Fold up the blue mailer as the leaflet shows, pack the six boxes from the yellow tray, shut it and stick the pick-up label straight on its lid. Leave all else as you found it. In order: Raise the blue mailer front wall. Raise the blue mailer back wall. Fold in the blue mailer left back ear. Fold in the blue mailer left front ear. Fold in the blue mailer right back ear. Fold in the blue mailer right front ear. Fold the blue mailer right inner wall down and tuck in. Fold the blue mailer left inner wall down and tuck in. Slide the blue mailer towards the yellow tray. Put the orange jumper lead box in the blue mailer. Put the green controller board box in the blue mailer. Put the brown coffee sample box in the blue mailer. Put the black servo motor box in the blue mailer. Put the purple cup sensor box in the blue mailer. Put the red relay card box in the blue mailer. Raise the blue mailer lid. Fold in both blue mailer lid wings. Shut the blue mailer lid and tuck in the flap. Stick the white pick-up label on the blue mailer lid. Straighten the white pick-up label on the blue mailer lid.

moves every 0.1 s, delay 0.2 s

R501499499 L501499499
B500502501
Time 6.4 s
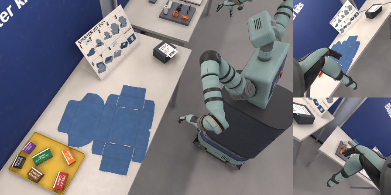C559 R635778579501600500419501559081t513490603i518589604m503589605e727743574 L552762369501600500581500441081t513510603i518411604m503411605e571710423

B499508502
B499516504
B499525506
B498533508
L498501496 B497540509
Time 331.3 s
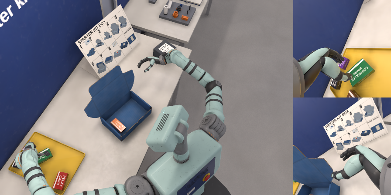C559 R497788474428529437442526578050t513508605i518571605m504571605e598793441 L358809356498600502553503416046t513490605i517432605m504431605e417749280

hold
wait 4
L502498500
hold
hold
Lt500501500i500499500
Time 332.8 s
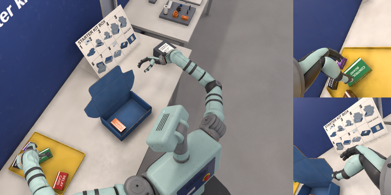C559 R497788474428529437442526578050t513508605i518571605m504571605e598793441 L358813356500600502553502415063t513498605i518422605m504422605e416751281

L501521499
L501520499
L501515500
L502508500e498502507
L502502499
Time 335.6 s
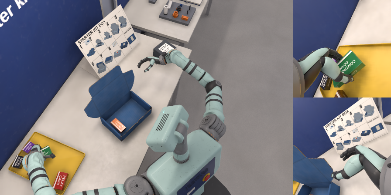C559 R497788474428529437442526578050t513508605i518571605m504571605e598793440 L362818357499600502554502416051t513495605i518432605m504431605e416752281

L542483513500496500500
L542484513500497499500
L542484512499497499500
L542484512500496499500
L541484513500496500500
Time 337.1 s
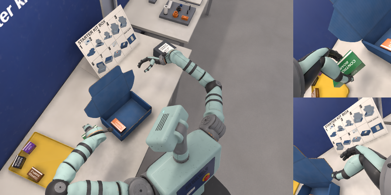C559 R497788474428529437442526578050t513508605i518571605m504571605e598793441 L431803378498600502569503427051t513495605i518432605m504431605e419736292

L529499533500499499500
L528500534500499499500
L528499535
L527499535501499500500e521496545
L527499535
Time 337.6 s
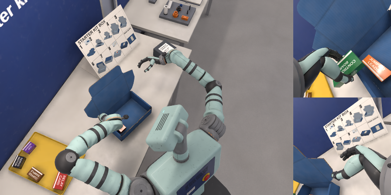C559 R497788474428529437442526578050t513508605i518571605m504571605e598794441 L449804395499600501571502429051t513495605i518432605m504431605e425731318

L527499535501499500500
L525503534
L523509532
L517520524
L509533513
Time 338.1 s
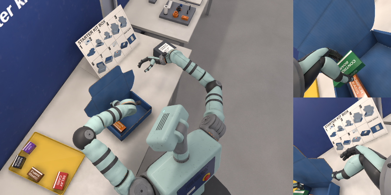C559 R497788474428529437442526578050t513508605i518571605m504571605e598793441 L464806415499600501572502431051t513495605i518432605m504431605e438730342

L503538504501500499500
L499537499
L498530497
L500520498
L500511499
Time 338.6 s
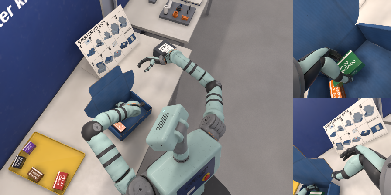C559 R497788474428529437442526578050t513508605i518571605m504571605e598793441 L468824421499600501572501431051t513495605i518432605m504431605e443742353

L500505498
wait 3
L500499499
L499499499
L498498500
hold
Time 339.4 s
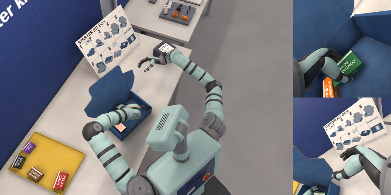C559 R497788474428529437442526578050t513508605i518571605m504571605e598793441 L468829420499600502572502431051t513495605i518432605m504431605e443746355

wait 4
L499499499
hold
L499499498
hold
hold
L501499498t501489500i499507500m500503500
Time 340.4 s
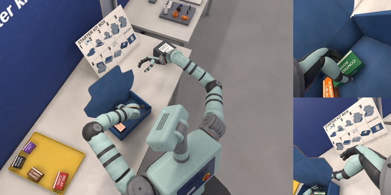C559 R497788474428529437442526578050t513508605i518571605m504571605e598793441 L467829421499600502572502431051t513495604i518432605m504431605e442747355

L502497497t500496500i500502500m500501500
L502488497t500501500i500499500m500499500
L501477498t500502500m500499500
L500466498t500502500i500498500m500498500
L499459497t500502500i500498500m500498500
L495458492t500502500m500498500
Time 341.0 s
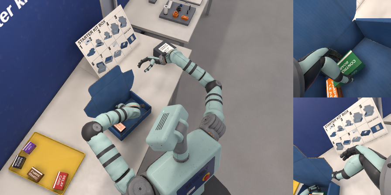C559 R497788474428529437442526577050t513508605i518571605m504571605e598793441 L467825420499600502572502431054t513497604i518430605m504430605e442743353

L489462484t499500500i500496500m500497500
L481475473499499500500t500498500m500497500e486482472
L474488464
L471495460500498500500t500498500
L471498459
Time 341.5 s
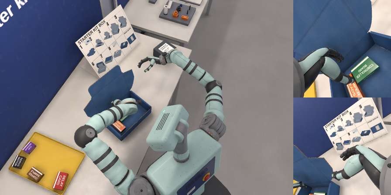C559 R497788474428529437442526577050t513508605i518571605m504571605e598793441 L463806414499600502572502431059t513498604i518426605m504426605e438731342

L471498459499498500500
L471498459
L471498460499498501500
L470499460499497501500
L467499463
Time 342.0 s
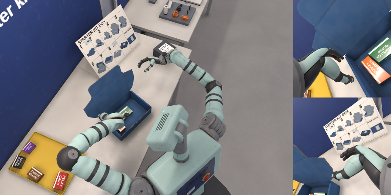C559 R497788474428529437442526577050t513508605i518571605m504571605e598794441 L446804392499600502574502433059t513497604i518425605m504425605e425730318

L463500468499498500500
L460502471499497500500e495512458
L458501474500497500500
L458500475
L459501474500498500500
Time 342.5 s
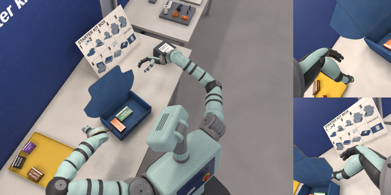C559 R497788474428529437442526578050t513508605i518571605m504571605e598793441 L427804374499600502577502436059t513497604i518425605m504425605e419736292

L459500474500497500500
L459499474
L459498474499498501500
L458498474500497501500
L458499473500497501500
